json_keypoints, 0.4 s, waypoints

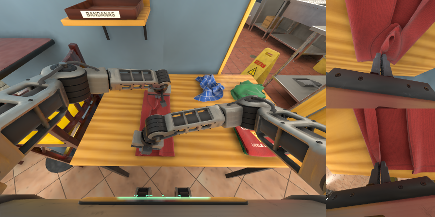R 271 90 31, 0 33 -94, 0 -94 -33, 5. L 566 32 57, 42 13 -90, -2 99 13, 4. Base. Head 0 52. Camera 115 0 515, 62 0 -79, 0 -100 0
{"right": {"points": [271.0, 49.9, 143.8, 271.5, 101.2, 34.6, 271.4, 78.0, 26.5]}, "left": {"points": [515.3, 17.0, 164.9, 565.7, 43.9, 58.7, 566.3, 20.2, 55.7]}, "base": [0.0, 0.0, 0.000], "head": [0.002, 0.906]}

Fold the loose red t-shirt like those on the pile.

{"right": {"points": [271.1, 42.4, 139.9, 271.5, 100.8, 34.2, 271.4, 76.5, 24.0]}, "left": {"points": [514.4, 5.2, 148.5, 564.8, 35.3, 43.1, 565.5, 10.2, 39.3]}}
